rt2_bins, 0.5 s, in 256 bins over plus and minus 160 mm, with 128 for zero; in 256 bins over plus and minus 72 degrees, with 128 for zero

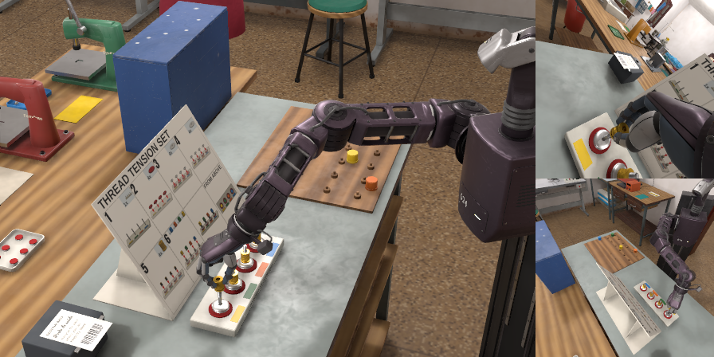R 664 2 104, 0 0 -100, 99 -16 0, 11, tips 12 28 104, 20 51 105, 5 53 105, -9 36 47, -18 35 43. Base. Camera 834 1130 1127, -19 -80 -57, -97 25 -2

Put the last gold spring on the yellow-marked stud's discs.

0 128 128 125 128 128 128 255 128 128 128 128 128 128 128 128 128 128 128 128 128 128 128 128 128 128
